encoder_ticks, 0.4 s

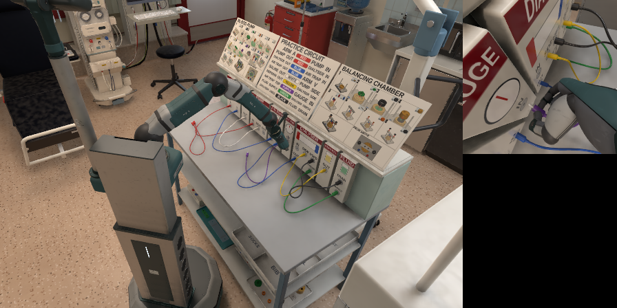R joints 53 54 84 17 98, 489 -524 983, 72 3 -69, -54 -59 -59, 1, tips 19 35 106, 19 56 108, 6 45 62. Torso joints 772. Base. Camera -825 -526 1978, 75 16 -64, 21 -98 0
2655,2659,3007,2244,3163,1,19,35,106,19,56,108,6,45,62,772,0,0,2048

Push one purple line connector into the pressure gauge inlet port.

2655,2656,3013,2242,3162,0,20,42,103,21,48,103,6,45,63,772,0,0,2048
